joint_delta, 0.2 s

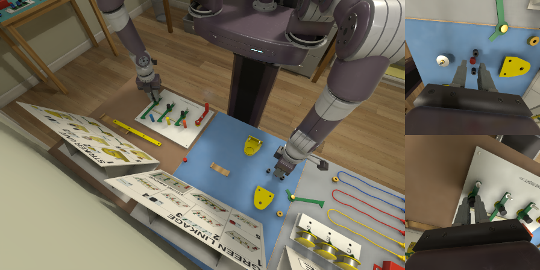R joints 24 65 6 118 0 -9 -56, 332 -312 55, 0 0 -100, -52 85 0, 15. L joints 22 62 14 104 -42 0 -77, 372 315 50, 0 0 -100, 99 -12 0, 28. Torso joints 843. Base. Camera 742 232 727, -44 -30 -85, -53 85 -3

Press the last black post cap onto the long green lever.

R500504502497500497500485 B500500500
